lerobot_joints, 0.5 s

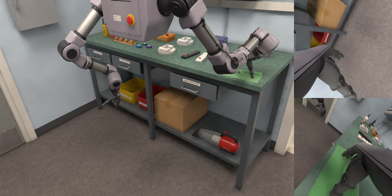R joints 23 21 82 60 -105 -83, 491 -311 894, 0 2 -100, -3 100 2, 96, tips 15 -12 123, 26 104 125, 5 108 125, -16 107 122, -39 101 104. L joints -54 14 109 157 54 -165, -16 328 695, -50 46 -74, -85 -11 51, 96, tips 15 12 123, 26 -105 124, 5 -106 125, -16 -106 122, -40 -102 103. Torso joints 529. Base. Camera -727 -780 1486, 59 62 -51, 69 -72 -8
{"right_j1.pos": 23.1, "right_j2.pos": 20.8, "right_j3.pos": 82.4, "right_j4.pos": 59.6, "right_j5.pos": -105.0, "right_j6.pos": -83.4, "right_grip.pos": 100, "right_thumb_x.pos": 14.5, "right_thumb_y.pos": -12.1, "right_thumb_z.pos": 123.0, "right_index_x.pos": 25.8, "right_index_y.pos": 104.1, "right_index_z.pos": 124.9, "right_middle_x.pos": 5.0, "right_middle_y.pos": 108.2, "right_middle_z.pos": 125.2, "right_ring_x.pos": -16.1, "right_ring_y.pos": 106.6, "right_ring_z.pos": 122.0, "right_little_x.pos": -39.4, "right_little_y.pos": 100.7, "right_little_z.pos": 103.9, "left_j1.pos": -54.4, "left_j2.pos": 14.2, "left_j3.pos": 108.7, "left_j4.pos": 156.9, "left_j5.pos": 54.0, "left_j6.pos": -165.1, "left_grip.pos": 100, "left_thumb_x.pos": 15.0, "left_thumb_y.pos": 12.0, "left_thumb_z.pos": 123.1, "left_index_x.pos": 25.9, "left_index_y.pos": -105.4, "left_index_z.pos": 124.4, "left_middle_x.pos": 5.0, "left_middle_y.pos": -106.2, "left_middle_z.pos": 125.3, "left_ring_x.pos": -16.1, "left_ring_y.pos": -106.3, "left_ring_z.pos": 121.7, "left_little_x.pos": -39.7, "left_little_y.pos": -102.0, "left_little_z.pos": 103.2, "t1.pos": 528.8, "forward.pos": 0.0, "left.pos": 0.0, "turn_left.pos": 0.0}

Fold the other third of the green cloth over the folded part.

{"right_j1.pos": 14.8, "right_j2.pos": 24.5, "right_j3.pos": 92.8, "right_j4.pos": 64.4, "right_j5.pos": -103.6, "right_j6.pos": -78.7, "right_grip.pos": 100, "right_thumb_x.pos": 15.4, "right_thumb_y.pos": -11.7, "right_thumb_z.pos": 123.2, "right_index_x.pos": 25.9, "right_index_y.pos": 104.8, "right_index_z.pos": 124.8, "right_middle_x.pos": 5.0, "right_middle_y.pos": 106.1, "right_middle_z.pos": 125.7, "right_ring_x.pos": -16.4, "right_ring_y.pos": 105.9, "right_ring_z.pos": 122.0, "right_little_x.pos": -39.9, "right_little_y.pos": 101.3, "right_little_z.pos": 103.3, "left_j1.pos": -54.6, "left_j2.pos": 14.2, "left_j3.pos": 108.7, "left_j4.pos": 156.8, "left_j5.pos": 54.0, "left_j6.pos": -165.0, "left_grip.pos": 100, "left_thumb_x.pos": 15.0, "left_thumb_y.pos": 12.0, "left_thumb_z.pos": 123.1, "left_index_x.pos": 25.9, "left_index_y.pos": -105.4, "left_index_z.pos": 124.4, "left_middle_x.pos": 5.0, "left_middle_y.pos": -106.2, "left_middle_z.pos": 125.3, "left_ring_x.pos": -16.1, "left_ring_y.pos": -106.3, "left_ring_z.pos": 121.7, "left_little_x.pos": -39.7, "left_little_y.pos": -102.0, "left_little_z.pos": 103.2, "t1.pos": 528.6, "forward.pos": 0.0, "left.pos": -0.1, "turn_left.pos": 0.0}
